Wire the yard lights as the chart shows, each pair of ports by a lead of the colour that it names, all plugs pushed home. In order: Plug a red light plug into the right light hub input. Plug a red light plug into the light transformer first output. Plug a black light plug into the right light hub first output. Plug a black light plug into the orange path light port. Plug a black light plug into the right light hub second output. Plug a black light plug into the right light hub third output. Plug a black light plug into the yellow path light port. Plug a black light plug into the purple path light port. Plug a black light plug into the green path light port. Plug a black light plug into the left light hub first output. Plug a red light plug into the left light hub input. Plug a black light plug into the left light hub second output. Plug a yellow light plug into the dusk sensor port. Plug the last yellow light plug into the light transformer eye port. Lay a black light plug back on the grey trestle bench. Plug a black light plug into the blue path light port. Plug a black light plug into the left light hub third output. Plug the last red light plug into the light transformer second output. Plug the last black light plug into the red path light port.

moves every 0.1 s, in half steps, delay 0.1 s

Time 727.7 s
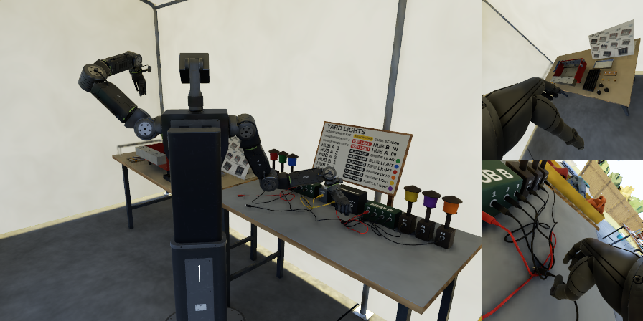C516 R622670604500600500546500411015t514520590i514559591m505537562r492534556l482533550e534631621 L368534692500600500508500400081t513510603i518411604m503410605r489410602l476412586e344512601

R511506507486512523500e555450548
R509508508490510520500e549454535
R508506506493508517500e541462525
R505504503493506513500e532470515
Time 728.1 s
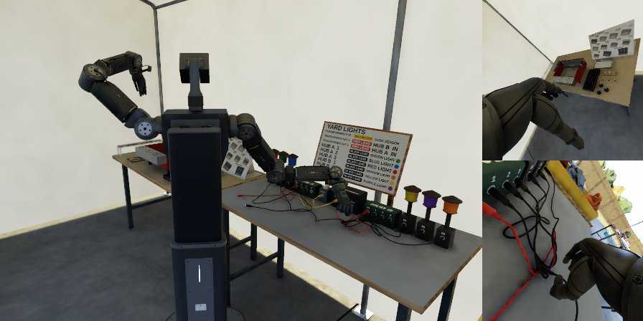C516 R624671605486599493540499408015t514520590i514559591m505537562r492534556l482533550e543623630 L368535692500600500508500400081t513510603i518411604m503410605r489410602l476412586e344511601

R503502501497504509500e521480508
hold
hold
hold
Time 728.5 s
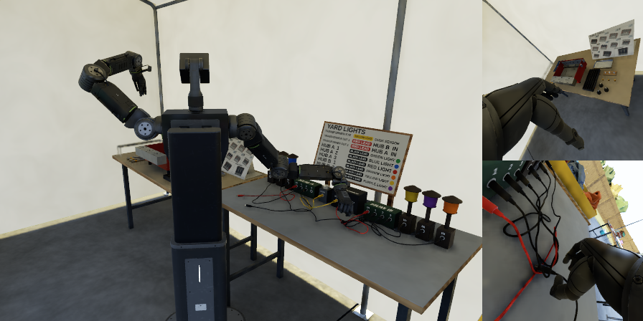C516 R624672605481598491538499408015t514520590i514559591m505537562r492534556l482533550e548619632 L368535692500600500508500400081t513510603i518411604m503410605r489410602l476412586e344512601

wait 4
R499498496
hold
hold
hold
R499502498i500499500
R501504497i499500500e502494506
R503508497t500503500i500497499r500500499l500500499e507490508
R505510496t500502500i500498500r500500499l500500499e511488507
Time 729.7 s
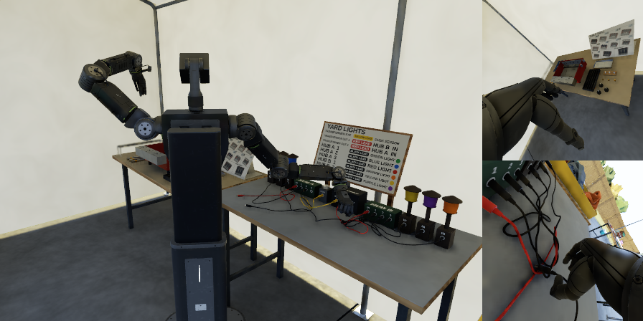C516 R624672605481598491538499408014t514520590i514558591m505537562r492534556l482533550e548619632 L368535692500600500508500400081t513510603i518411604m503410605r489410602l476412586e344512601

R507512496e511490503
R506516494t500504499i501496499m500500498r500500499l500500499e512490498
R506518494t500501500i500500501m500500501r500500501l500500501e510492499
R503520495t500502500i500497499m501500500r500500501l500500501e508492498
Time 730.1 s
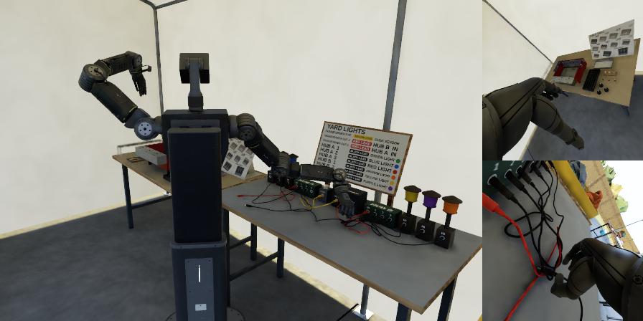C516 R625675605481598491538499408009t514524590i515555591m505536561r492534554l482533549e550617633 L369535692500600500508500400081t513510603i518411604m503410605r489410602l476412586e344512601

R503518497t500499501i500500501m500500501e508494498
R501518496t500501500i500497499e506494498
R496520495t500500501i500500501e503498501
R494520495e499498503
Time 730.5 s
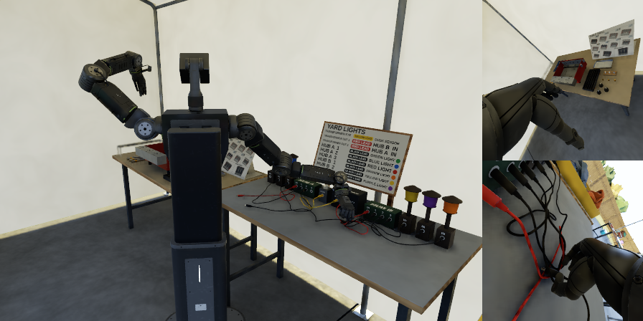C516 R626679604481598491538499408008t514524590i515554591m505536562r492534556l482533550e552616632 L368535692500600500508500400081t513510603i518411604m503410605r489410602l476412586e344512601

R492518496i500501500e497498505
R492514496i500501500e497498505
R492508496e497500503
R494506495e496500501
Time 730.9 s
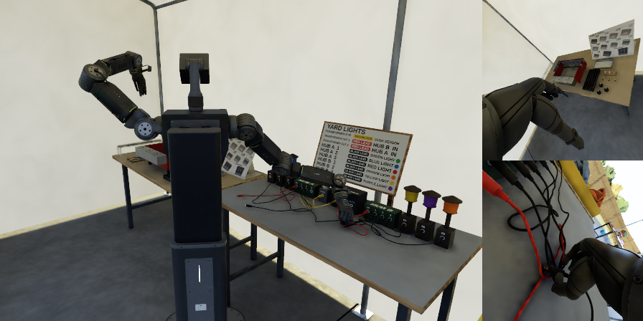C516 R625681604481598491538499408009t514524591i515555592m505536562r492534556l482533550e552615633 L368535692500600500508500400081t513510603i518411604m503410605r489410602l476412586e344512601

hold
hold
hold
hold
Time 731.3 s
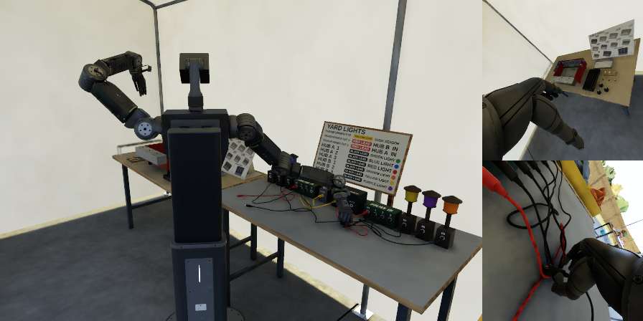C516 R624682603481598491538499408009t514524591i515555592m505536562r492534556l482533550e551615633 L368535692500600500508500400081t513510603i518411604m503410605r489410602l476412586e344512601

hold
hold
R498498501i500499500
Rt500502500i500497500
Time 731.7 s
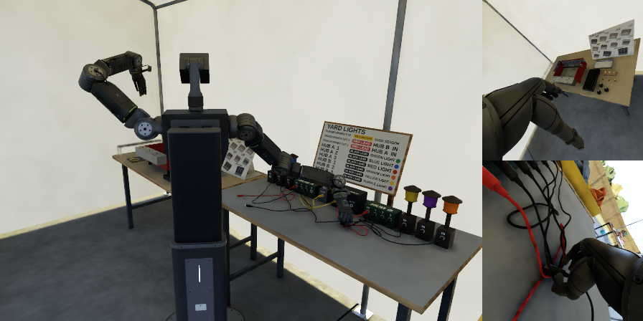C516 R624682604481598491538499408009t514524591i515555592m505536562r492534556l482533550e551615633 L368535692500600500508500400081t513510603i518411604m503410605r489410602l476412586e344512601

R497498503t500503499i500497499
Rt500501500i500498500
Rt500502499i500497499
Rt500499500i500499500
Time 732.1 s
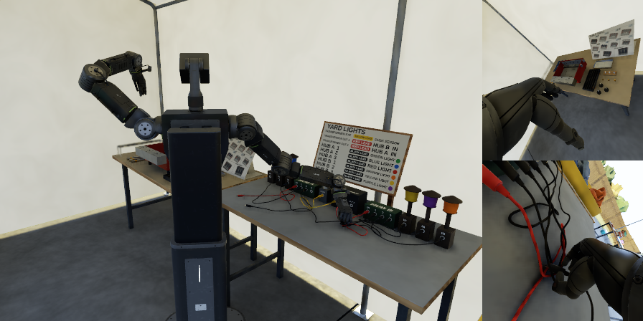C516 R624682604481598491538499408006t514526591i515553592m505536562r492534556l482533550e551615633 L368535692500600500508500400081t513510603i518411604m503410605r489410602l476412586e344512601

Ri500501500
Rt500499500i500501500
hold
hold
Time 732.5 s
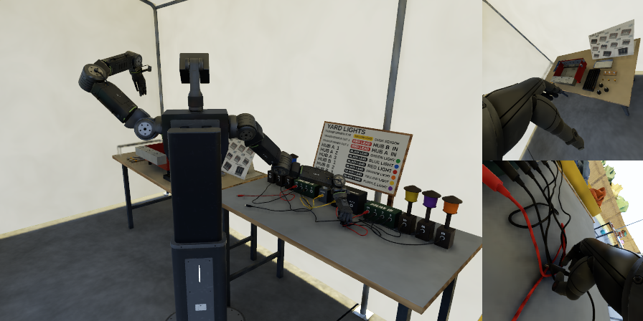C516 R624682604481598491538499408006t514526590i515553591m505536562r492534556l482533550e551615633 L369535692500600500508500400081t513510603i518411604m503410605r489410602l476412586e344512601

hold
R497500499
R496502499
hold
R495502497
hold
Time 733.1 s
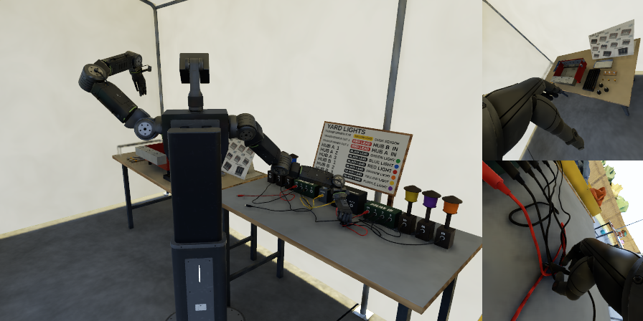C516 R624682604481598491538499408006t514526590i515553591m505536562r492534556l482533550e551616634 L368535692500600500508500400081t513510603i518411604m503410605r489410602l476412586e344512601

hold
R499498498
Rt500503500i500497500
Rt500505500i500495500
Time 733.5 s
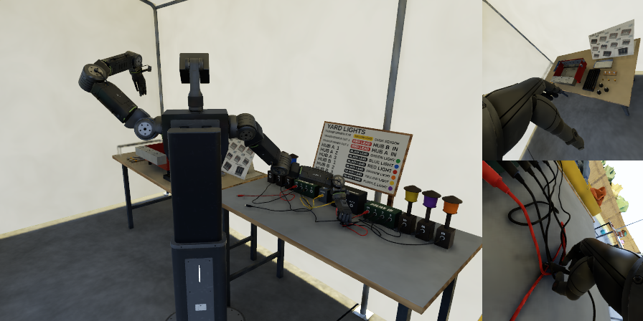C516 R623682604481598491538499408006t514526590i515553591m505536562r492534556l482533550e550616634 L368535692500600500508500400081t513510603i518411604m503410605r489410602l476412586e344512601

hold
Rt500498500i500499500
Rt501501499i501497498r500500499l500500499
Rt501505497i501494497m500500498r500500498l500500498
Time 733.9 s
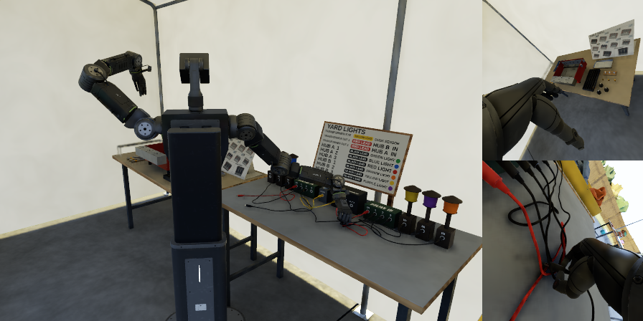C516 R623682604481598491538499408003t514528591i515550592m505536562r492534556l482533550e550616634 L368535692500600500508500400081t513510603i518411604m503410605r489410602l476412586e344512601

Rt501507497i501493497m500500497r500500497
Rl501500498
Ri501494497m500500497r500500498l501501498
Rt500507497r500500498
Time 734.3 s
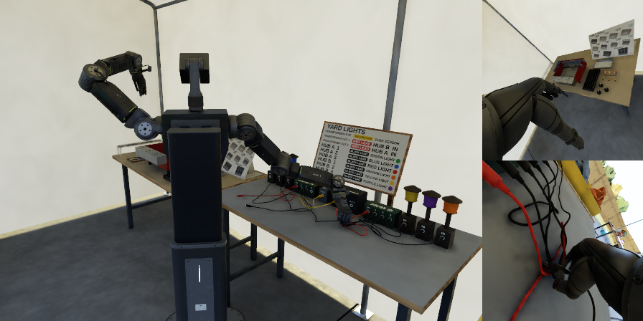C516 R623682604481598491538499408002t515528590i515549591m505536559r492534553l482533548e550616634 L368535692500600500508500400081t513510603i518411604m503410605r489410602l476412586e344512601

Ri501494497m500500497r500500498l500500498
Rr500500498l500500498
hold
Rt501507497m500500498r500500498l500500498
hold
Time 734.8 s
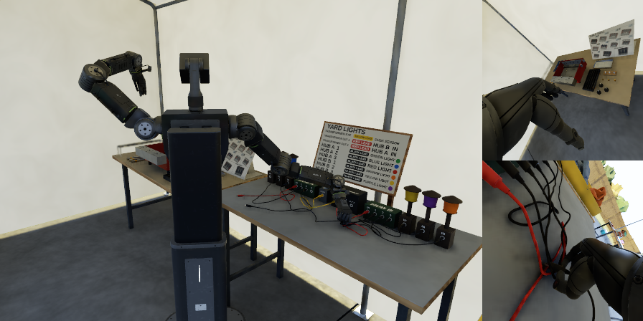C516 R623682604481598491538499408001t514529590i515549591m505536555r492534550l482534545e550616634 L368535692500600500508500400081t513510603i518411604m503410605r489410602l476412586e344512601

hold
R497498497i501493497m500501498r500501499l500501499
R494494495
R492490494
R490490495
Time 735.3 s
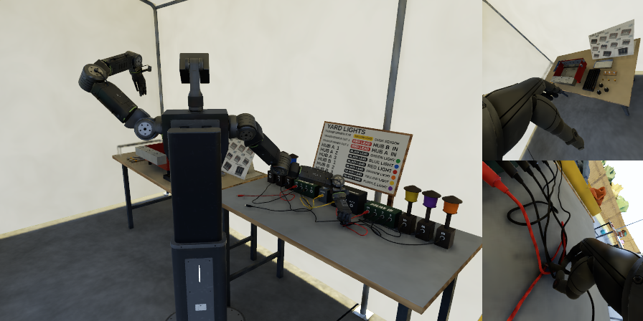C516 R623682604481598491538499408002t515529590i515549592m505537553r492534548l482534543e550616634 L369535692500600500508500400081t513510603i518411604m503410605r489410602l476412586e344512601

R490490495r500501499l500501499
R488490495
R489488493
R489488493
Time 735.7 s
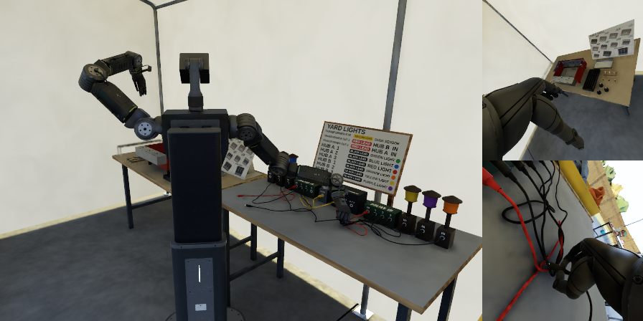C516 R621680603481598491538499408002t515529590i515549592m505537553r492535547l482535542e548616636 L369535692500600500508500400081t513510603i518411604m503410605r489410602l476412586e344512601

R489488493
R490488495
R490488495
R492488496
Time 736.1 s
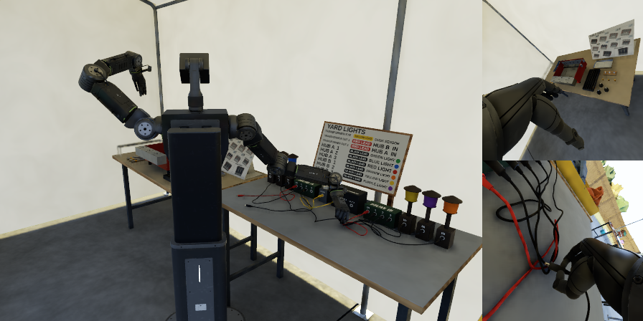C516 R620678602481598491538499408002t515529590i515549592m505537553r492535547l482535542e546617638 L368535692500600500508500400081t513510603i518411604m503410605r489410602l476412586e344512601

R491490497
R490490495
R490488495
R490488495
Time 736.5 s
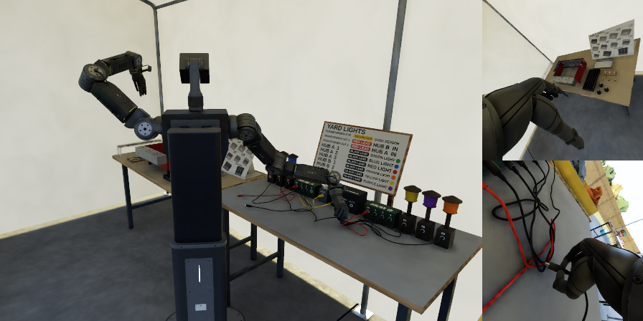C516 R618677602481598492538500408002t515529590i515549592m505537553r492535547l482535542e544617639 L368535692500600500508500400081t513510603i518411604m503410605r489410602l476412586e344512601

R490488495
R492488494
R494490494
hold
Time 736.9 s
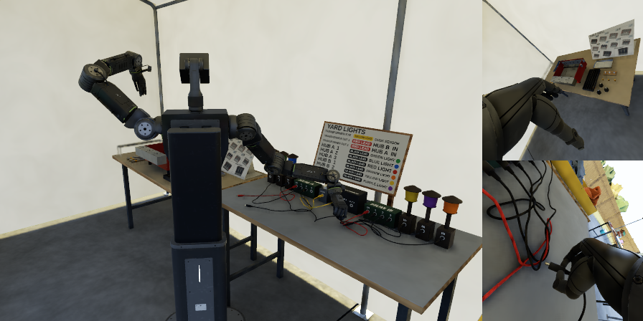C516 R617674601481598492538499408002t515529590i515549592m505537553r492535547l482535542e543617641 L368535692500600500508500400081t513510603i518411604m503410605r489410602l476412586e344512601

hold
hold
R500490500e501490510
R501480502e500484521
R495472506503498495500e494476533
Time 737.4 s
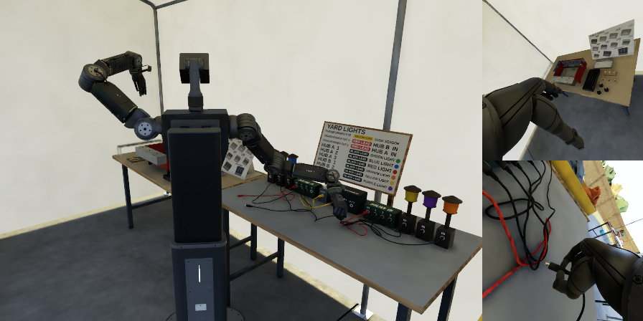C516 R616673601481598491538499408002t515529590i515549592m505537553r492535547l482535542e543616642 L368534692500600500508500400081t513510603i518411604m503410605r489410602l476412586e344512601

R489470512505496490500e481480540
R481472521512494484500
R474478531517492480500
R468484539518490478500
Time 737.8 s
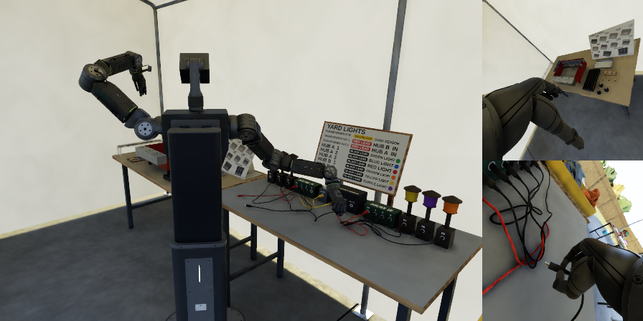C516 R615669603486599494540500408002t515529590i515549592m505537553r492535547l482535542e540613648 L369535692500600500508500400081t513510603i518411604m503410605r489410602l476412586e344512601

R468488546520490477500
R466490551521492479500
R465494555521492481500
R464498558520494485500
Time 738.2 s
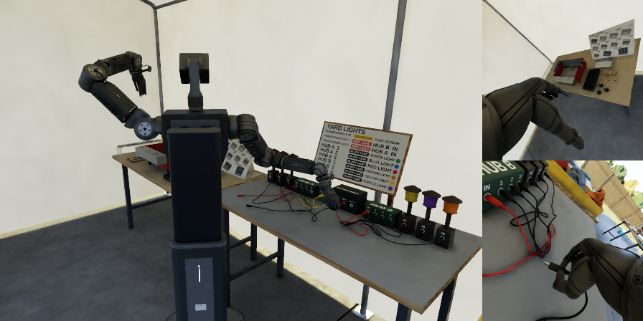C516 R610667612500600506546505411002t515529590i515548592m505537553r492535547l482535542e529612655 L368535692500600500508500400081t513510603i518411604m503410605r489410602l476412586e344512601

R463502562519494488500
R464502566518496490500
R465502568517496493500
R465500570517498495500
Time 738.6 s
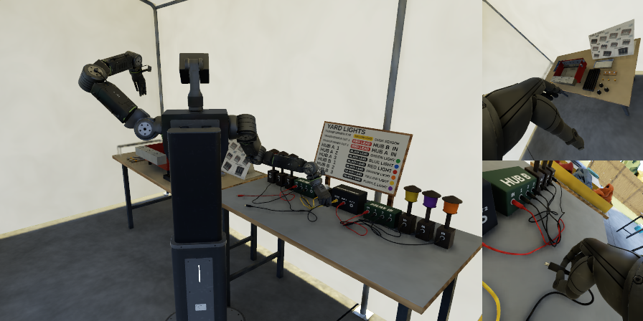C516 R604667623508598518550512414002t515529590i515548592m505537553r492535547l482535542e519610660 L368535692500600500508500400081t513510603i518411604m503410605r489410602l476412586e344512601

R465500570517498495500
R465500570515498495500
R470500570516498497500
R472500572514498498500
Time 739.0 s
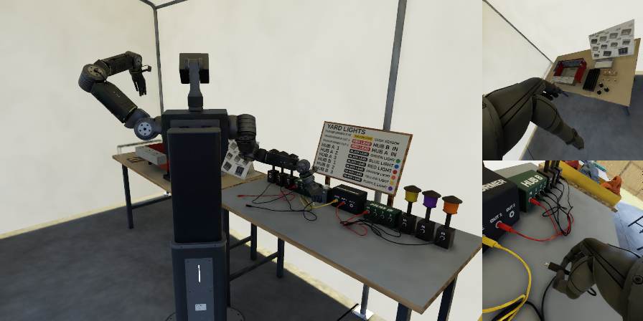C516 R598667636511596527551518416002t515529590i515548592m505537553r492535547l482535542e510606664 L368535692500600500508500400081t513510603i518411604m503410605r489410602l476412586e344512601

R474500571515498500500e472462524
R474502571515498500500e482444531
R475504573515498500500e492432536
R477504574515498500500e492442528
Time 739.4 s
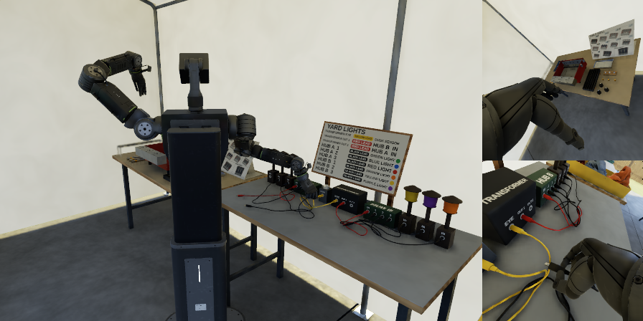C516 R592667651512592537553525419002t515529590i515548592m505537553r492535547l482535542e504597669 L368535692500600500508500400081t513510603i518411604m503410605r489410602l476412586e344512601

R481502573515498502500e497446524
R485502572516498503500e504450520
R487508571516498503500e507462515
R491520570514500504500
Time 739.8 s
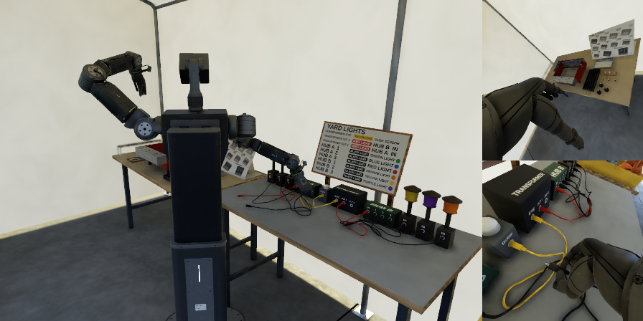C516 R589667662511589544553532422002t515529591i515548592m505537553r492535547l482535542e504590672 L368535692500600500508500400081t513510603i518411604m503410605r489410602l476412586e344512601

R494532567514500504500
R504538566514500504500
R511538562512498505500
R521530552
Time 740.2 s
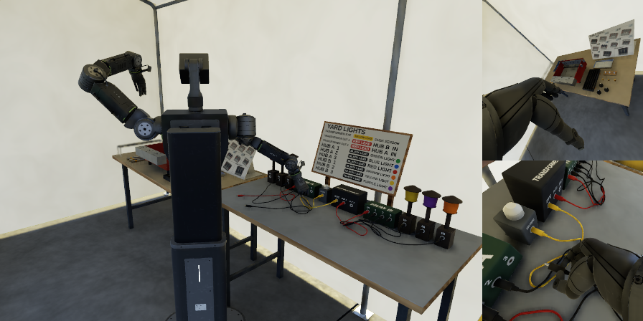C516 R588672675509586551553539425002t515529591i515548592m505537553r492535547l482535542e506589673 L368535692500600500508500400081t513510603i518411604m503410605r489410602l476412586e344512601

R527522540
R527514527
R522508518
R514502510
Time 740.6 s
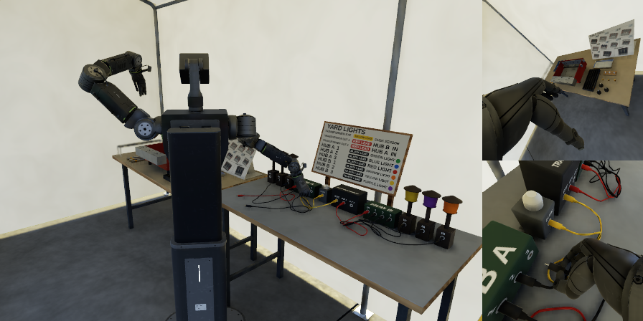C516 R592677683507584553553542426002t515529591i515548592m505537553r492535547l482535542e512591672 L368535692500600500508500400081t513510603i518411604m503410605r489410602l476412586e344512601

hold
R502498499
hold
hold
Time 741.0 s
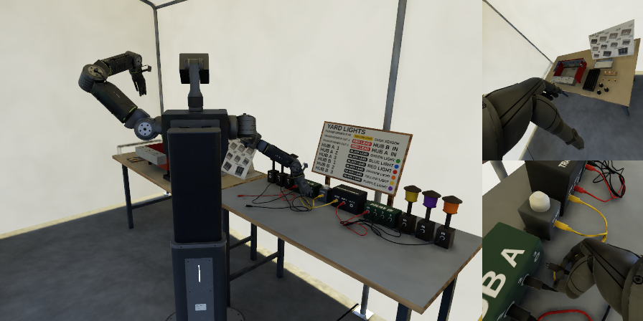C516 R594677685507584554553542426002t515529591i515548592m505537553r492535547l482535542e514592671 L368535692500600500508500400081t513510603i518411604m503410605r489410602l476412586e344512601

hold
R504498499505502496500
R508494499508504491500
R510494499509506489500
R510492499507506489500
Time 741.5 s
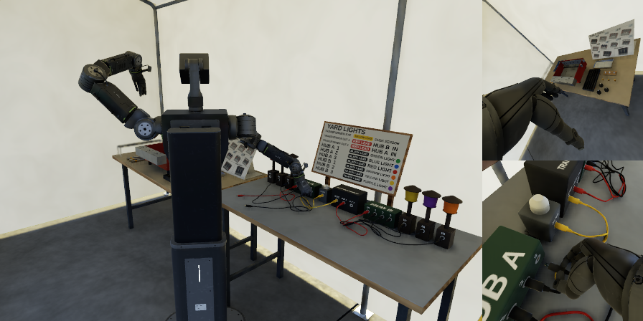C516 R595677685510582556553543427002t515529591i515548592m505537553r492535547l482535542e513592671 L368535692500600500508500400081t513510603i518411604m503410605r489410602l476412586e344512601

hold
R504496499503502497500
hold
hold
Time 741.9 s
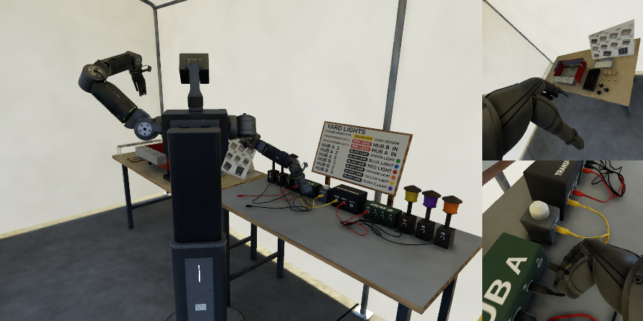C516 R596676685515580558553543427002t515529591i515548592m505537553r492535547l482535542e513592671 L368535692500600500508500400081t513510603i518411604m503410605r489410602l476412586e344512601

hold
R502500499
R503500501
R505500503
R505500503502500499500
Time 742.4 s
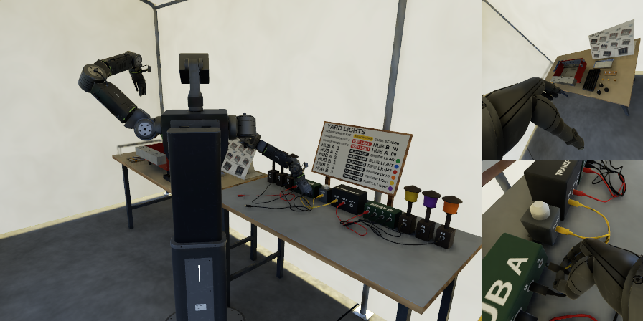C516 R596676686515580558553543427002t515529591i515548592m505537553r492535547l482535542e513593671 L368535692500600500508500400081t513510603i518411604m503410605r489410602l476412586e344512601

R507500502
R505500503
R506500505
R506498505
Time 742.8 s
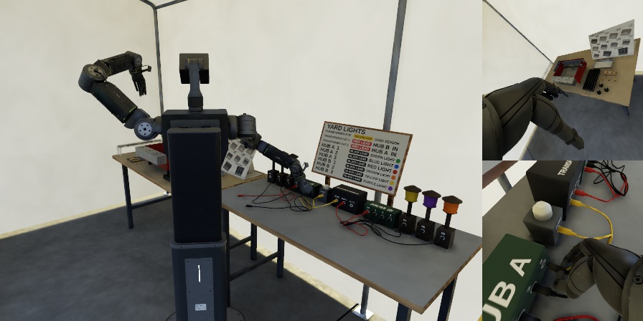C516 R597676687515580558553543427002t515529591i515548592m505537553r492535547l482535542e514593671 L368535692500600500508500400081t513510603i518411604m503410605r489410602l476412586e344512601

R506498505
R506498505
R506500505
hold
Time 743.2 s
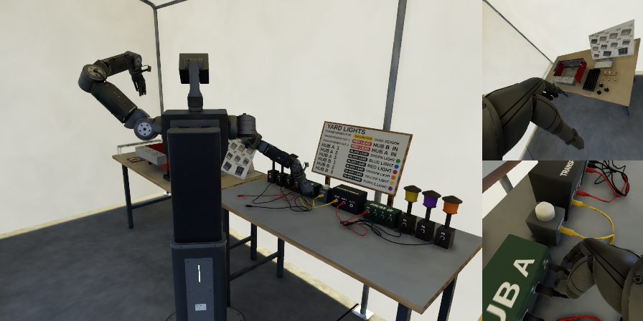C516 R598676688515580558553543427002t514529590i515548592m505537553r492535547l482535542e515593671 L368535692500600500508500400081t513510603i518411604m503410605r489410602l476412586e344512601

R507500502
R508500504
R508500506
R508500506
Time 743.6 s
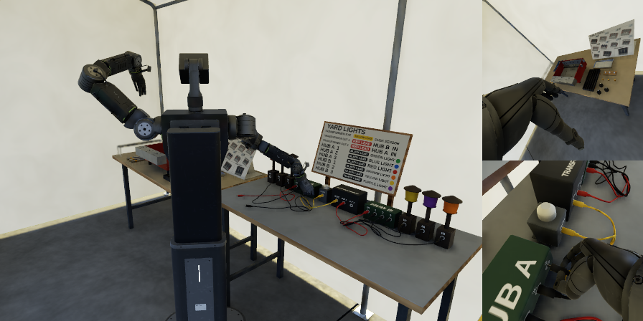C516 R599676688515580558553543427002t513528590i515548592m505537553r492535547l482535542e515593671 L368535692500600500508500400081t513510603i518411604m503410605r489410602l476412586e344512601

R508500506
R508500504
R508500504
R508500504
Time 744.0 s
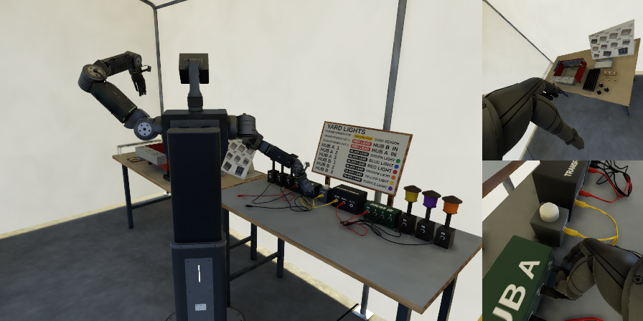C516 R600676689515580558553543427002t513528591i515549592m505537553r492535547l482535542e516593670 L368535692500600500508500400081t513510603i518411604m503410605r489410602l476412586e344512601

R508498504
R508498504
hold
R505498503499500498500
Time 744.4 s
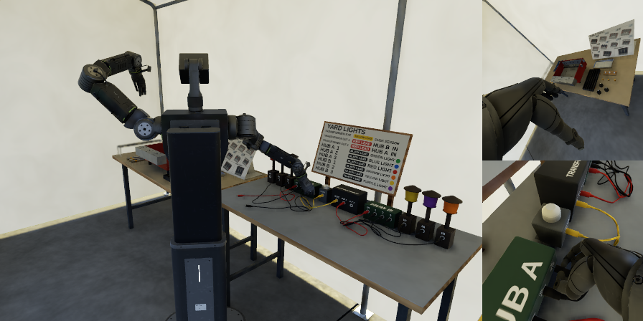C516 R600676689515580558553543427002t513528590i515549592m505537553r492535547l482535542e517593670 L368535692500600500508500400081t513510603i518411604m503410605r489410602l476412586e344512601

hold
hold
hold
hold
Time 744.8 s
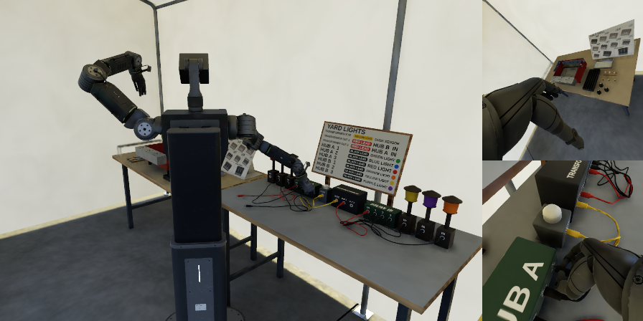C516 R601676690516580558553543427002t513529590i515549592m505537553r492535547l482535542e517594670 L368535692500600500508500400081t513510603i518411604m503410605r489410602l476412586e344512601

Rt503508497r499501500
R502500499t502506498i501495497
R501500497t501502499i501498499r500500499
R499500496t500499500i500501500r501499500
Rt500498500
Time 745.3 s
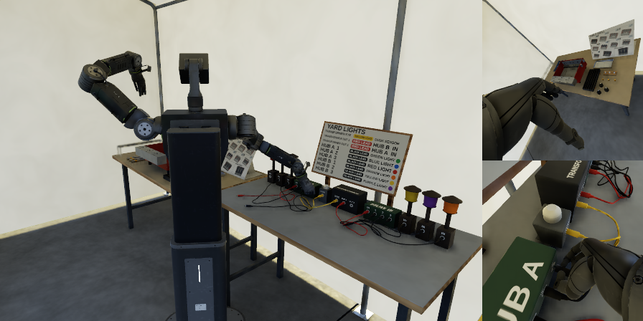C516 R601676690516580558553543427002t514529590i515549592m505537553r492536547l482535542e517594670 L368535692500600500508500400081t513510603i518411604m503410605r489410602l476412586e344512601

R499500496t500497500i499502500
R496500493t500497500i500503500
R488500489t500494500i499507500m500500501r500500501l500500501
R483502485t500496500m500499505r499499503l500499503
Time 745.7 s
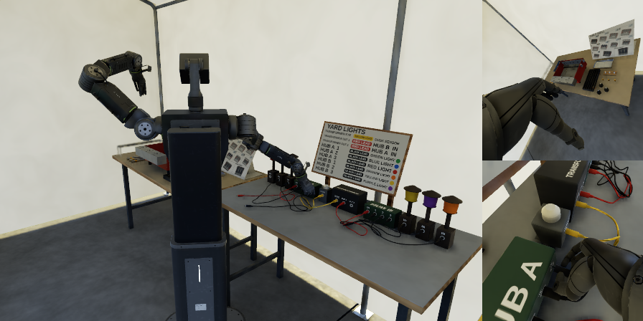C516 R600676689516580558553543427007t513525590i515552592m505537553r492535547l482535542e516594670 L368535692500600500508500400081t513510603i518411604m503410605r489410602l476412586e344512601

R479502481m500500505r499501504l501498505
R483502485m500500505r500499505l500499503e487494504
R486502488t501499500m500500505l501498503
Rr500500502l500499503
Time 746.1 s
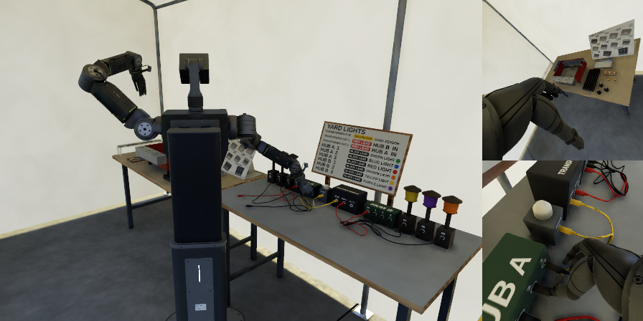C516 R597677687516580558553543427012t514522590i514557592m505537558r492534552l482534547e514593671 L368535692500600500508500400081t513510603i518411604m503410605r489410602l476412586e344512601

Rm500500503r500500503
Rr500500502
Rl500500501
Ri500500499
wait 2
